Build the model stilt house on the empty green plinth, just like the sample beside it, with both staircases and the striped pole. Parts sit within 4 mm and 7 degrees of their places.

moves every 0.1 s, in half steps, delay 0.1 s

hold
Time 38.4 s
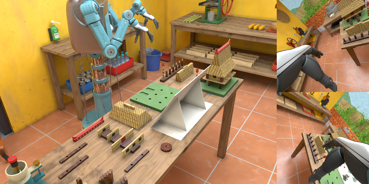C530 R502645698500600500600500500096t515488623i524605624m506606625e442651668 L518645782500600500400500500096t515512623i523394624m506394625e448647808

hold
Li501500500
Li502500500m501500500
Li502500500m502500500
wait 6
Ri501500500
Ri502500500m501500500
Rm502500500
hold
hold
Ri501500500
hold
hold
B501497498
B503490494
B507480487
B510469480
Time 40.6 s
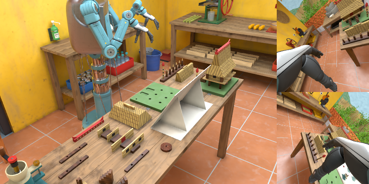C530 R503645693500600500600500498096t515488623i524605624m506606625e442651663 L520645776500600500400500502096t515512623i523394624m506394625e451647803

B513460475
B515453471
B517447466
B518442463
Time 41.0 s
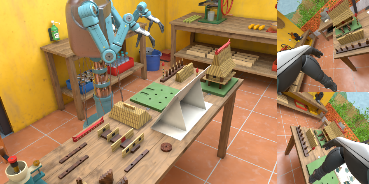C530 R505645664500600500599500489096t515488623i524605624m506606625e442651639 L529645745500600500401500511096t515512623i523394624m506394625e463647778

B519438461
B520437460
B520437460
B519439462
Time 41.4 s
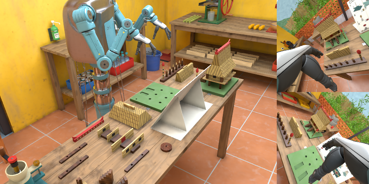C530 R504645624500600500597500477096t515488623i524605624m506606625e438651608 L538645702500600500403500523096t515512623i523394624m506394625e476647743

B517443464
B516449467
B514455471
B512463476
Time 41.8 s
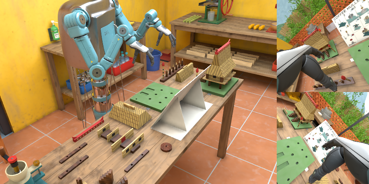C530 R499645591500600500594500467096t515488623i524605624m506606625e432651582 L541645665500600500406500533096t515512623i523394624m506394625e484647713

B509472482
B506482489
B503492495
hold
